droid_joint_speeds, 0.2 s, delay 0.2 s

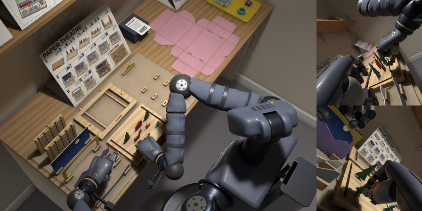R joints 92 -15 -118 110 40 -115 129, 418 77 897, 45 -22 -86, 88 -4 47, 0, tips 15 41 124, 16 55 125, 7 44 65, -10 42 57, -22 42 52. L joints 56 77 -71 107 151 -48 -85, 446 217 946, 9 -52 -85, -17 83 -53, 18, tips 17 -24 107, 17 -70 108, 7 -43 74, -10 -40 66, -21 -39 59. Torso joints 664. Base. Camera 83 539 2194, 27 -45 -85, -80 -60 7

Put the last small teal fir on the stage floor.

[-0.11, 0.15, 0.19, -0.05, 0.00, 0.10, -0.31, 1.00, 0.000, 0.000, 0.000, 0.000, 0.000, 0.000, 0.000, 0.000, 0.000, 0.000, 0.000, 0.000, 0.000, 0.000, 0.000, -0.02, -0.01, -0.01, -0.01, 0.00, 0.01, -0.02, 0.81, 0.000, 0.000, 0.000, 0.000, 0.000, 0.000, 0.000, 0.000, 0.000, 0.000, 0.000, 0.000, 0.000, 0.000, 0.000, 0.011, 0.000, 0.000, 0.00]
